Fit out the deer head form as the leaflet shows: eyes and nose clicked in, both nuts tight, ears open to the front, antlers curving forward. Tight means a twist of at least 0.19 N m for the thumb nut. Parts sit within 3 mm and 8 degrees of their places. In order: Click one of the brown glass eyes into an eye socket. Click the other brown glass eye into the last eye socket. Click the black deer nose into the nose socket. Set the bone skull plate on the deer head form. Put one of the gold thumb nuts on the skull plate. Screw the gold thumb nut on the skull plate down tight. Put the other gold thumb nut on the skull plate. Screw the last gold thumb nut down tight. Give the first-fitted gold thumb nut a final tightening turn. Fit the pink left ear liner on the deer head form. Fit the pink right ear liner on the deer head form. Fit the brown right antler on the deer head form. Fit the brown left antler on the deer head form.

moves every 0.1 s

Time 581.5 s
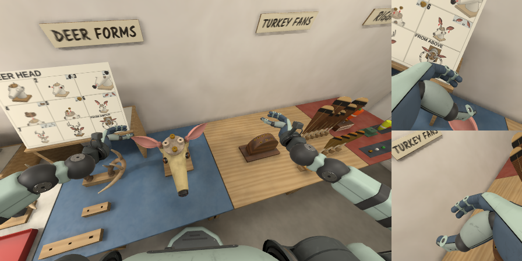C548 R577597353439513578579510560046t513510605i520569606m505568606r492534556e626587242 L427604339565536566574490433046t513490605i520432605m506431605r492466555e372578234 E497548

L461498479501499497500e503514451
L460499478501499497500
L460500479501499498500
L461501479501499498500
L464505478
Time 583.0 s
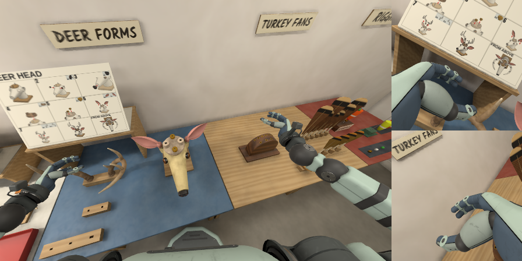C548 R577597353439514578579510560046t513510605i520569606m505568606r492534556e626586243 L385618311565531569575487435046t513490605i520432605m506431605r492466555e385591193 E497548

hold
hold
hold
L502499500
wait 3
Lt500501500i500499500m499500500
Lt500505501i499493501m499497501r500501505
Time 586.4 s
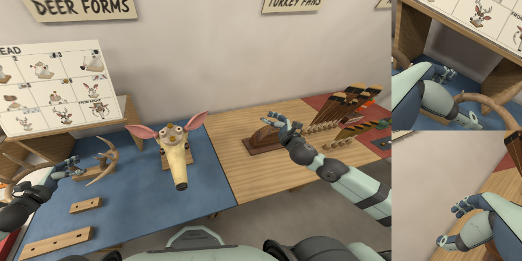C548 R577597353439514578579510560046t513510605i520569606m505568606r492534556e626587243 L385621312565531569575487435081t513511603i518412605m503410605r490410602e385591193 E497548

L498526500
R500500499 L497531501
L496533503
L494533507
L493530512
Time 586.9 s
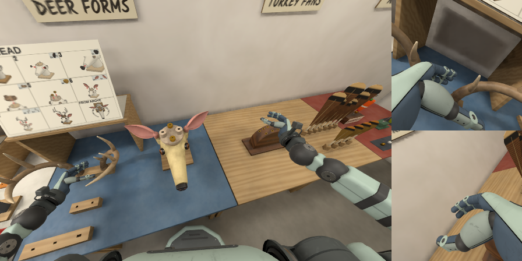C548 R577597353439514578579510560046t513510605i520569606m505568606r492534556e626586243 L383638314566531569575487435081t513511603i518412605m503410605r490410602e383595199 E497548

L493527516
L493524518e492510525
L495518514
L497513509
L499507504
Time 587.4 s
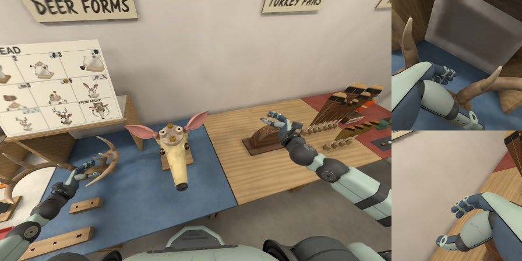C548 R577597353439514578579510560046t513510605i520569606m505568606r492534556e626587242 L380648321566531569575487435081t513511603i518412605m503410605r490410602e379599209 E497548

hold
hold
hold
L502500501
L505502505
L507504510500501500500
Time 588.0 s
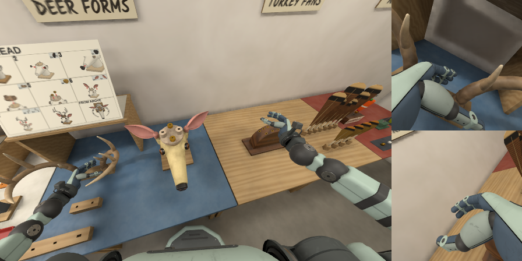C548 R577597353439513578579510560046t513510605i520569606m505568606r492534556e626587243 L381649323565531569575487435081t513511603i518412605m503410605r490410602e379600211 E497548

L508505513
L510505515
L511505515
L511505515
L511506515
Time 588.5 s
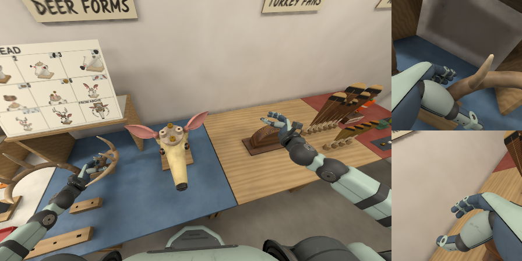C548 R577597353439514578579510560046t513510605i520569606m505568606r492534556e626587243 L386652331566531569574487434081t513511603i518412605m503410605r490410602e378604218 E497548

L511506515
L510506513
L507504510
L505503506
L502501503
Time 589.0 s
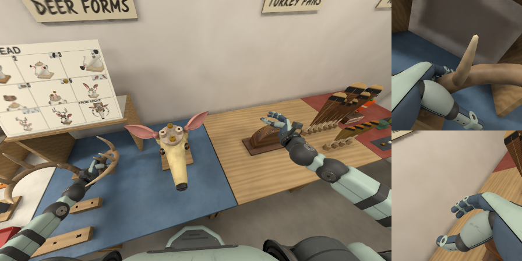C548 R577597353439514578579510560046t513510605i520569606m505568606r492534556e626587242 L391654337566531568574487434081t513511603i518412605m503410605r490410602e380610223 E497548

hold
hold
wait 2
Li500498499m500505500r500504500
Li501501500m500510501r499510502
Li501510503m500510501r498510502
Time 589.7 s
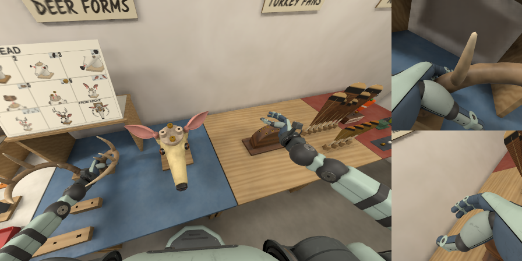C548 R577597353439514578579510560046t513510605i520569606m505568606r492534556e626587242 L391655337566531569574487434081t513511603i518415605m503417606r489416603e380610223 E497548

Li503510503m499508501r496510502
Li503510502m499510500r497510501
Li503510501m500510499r499510500
Li501510501m501510499r500510500
Li500510500m501509498r501510499
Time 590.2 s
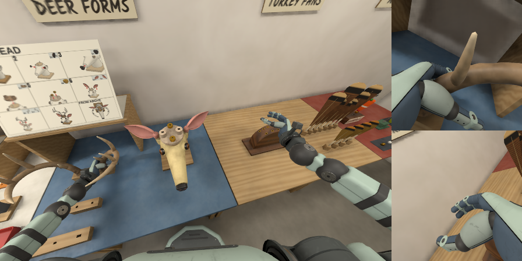C548 R577597353439514578579510560046t513510605i520569606m505568606r492534556e626587242 L391655337566531568574487434067t513511603i521431608m503431605r486431604e380610223 E497548

Li499510500m501509498r501509499
Li499510500m501509498r501509499
Li499510499m500509497r501509498
Li499510499m500509497r501509498
Li498515497m500512495r502513496
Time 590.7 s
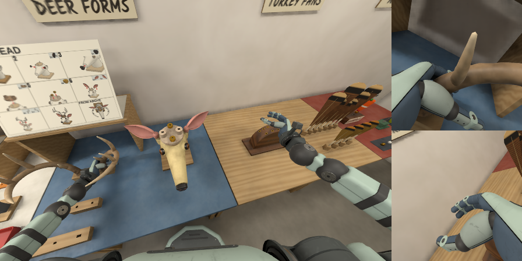C548 R577597353439514578579510560046t513510605i520569606m505568606r492534556e626587242 L391655337566531569574487434053t513511603i520445608m504444602r488444602e380610223 E497548

Li498514496m500512494r502513495
Li498511496m500512493r502512494
Li499506497m500511492r502512493
Li499505497m501510492r502511493
Li500505497m500509491r501510492
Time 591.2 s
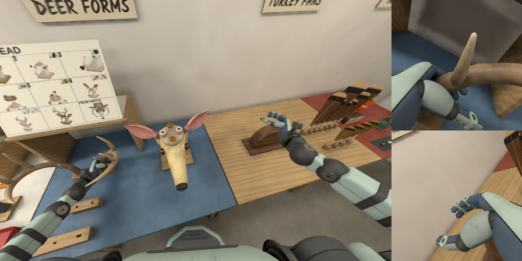C548 R577597353439514578579510560046t513510605i520569606m505568606r492534556e626587242 L391654338566531569574487434035t513511603i517462602m504463590r491465592e380610223 E497548

Li500504497m500508491r502510491
Li500504497m500508490r501508492
Li499503497m500507490r500506494
Li499503497m500506490r500504496
Li499503497m500505490r499504495
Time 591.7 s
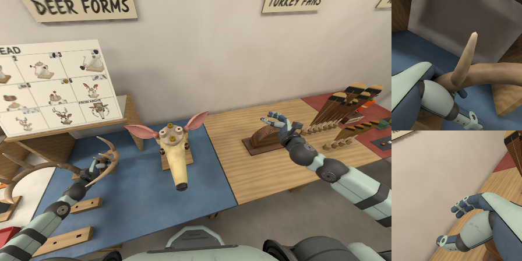C548 R577597353439514578579510560046t513510605i520569606m505568606r492534556e626587242 L391655337566531568574487434027t513511603i517468597m504475575r492475582e380610223 E497548

Li500502497m500503492r499504495
Li500502497m500501494r499504495
Li500502497m500499495r499503495
Li500502496m500498496r499503496
Li500502496m500498496r499502497
Li499502496m501498496
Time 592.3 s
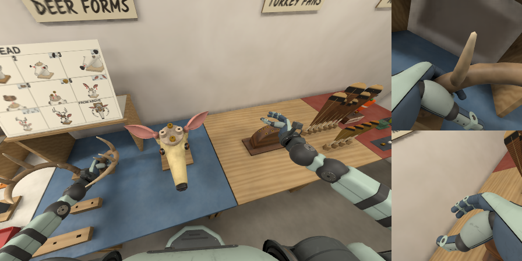C548 R577597353439514578579510560046t513510605i520569606m505568606r492534556e626587242 L391655337566531568574487434025t513511603i517472590m504475566r490479575e380610223 E497548

Li499502496m501498496
L500499498i499502496m501498496
Li500502496m501499495
Li500501496m500499495
Li500501496
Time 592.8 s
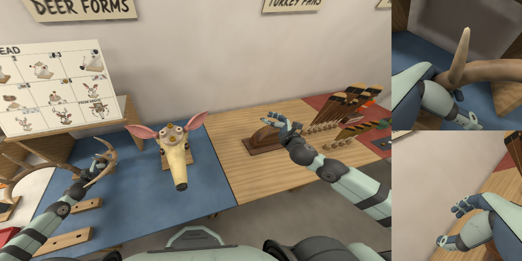C548 R577597353439514578579510560046t513510605i520569606m505568606r492534556e626587242 L391655337566531568574488434024t513511603i516475583m505474563r490479575e380610223 E497548

Li500501496
Lt502489501i500501496
Lt503482502i500500496
Lt503473503i500500496
Lt503471502i500500496r500501498
Lt501471499i500500496
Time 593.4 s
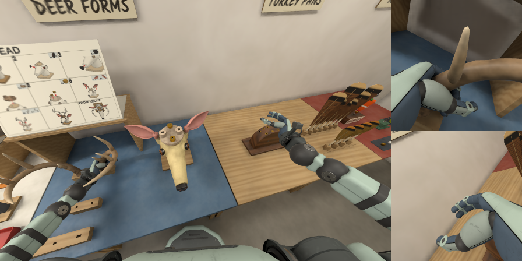C548 R577597353439514578579510560046t513510605i520569606m505568606r492534556e625587242 L391655337566531568574488434000t516483607i516475577m505474563r490479575e380610223 E497548

Lt497471495i500500496
Lt497471493i500501495
R500499498 L498499498499499499500t499472492i500502494
Lt500473491i500503492m501500497
hold
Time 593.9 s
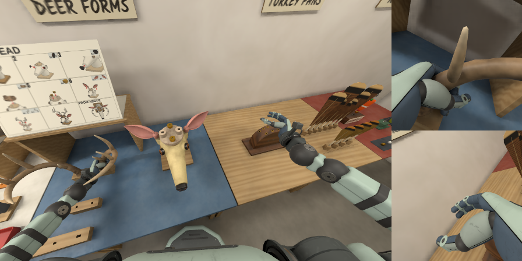C548 R577597353439513578579510560046t513510605i520569606m505568606r492534556e625587242 L391654337566531568574488434000t514468604i516469575m504472563r490479575e380610223 E497548

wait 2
L499499499
hold
L499497499
L499494499
L499492498
L500489498
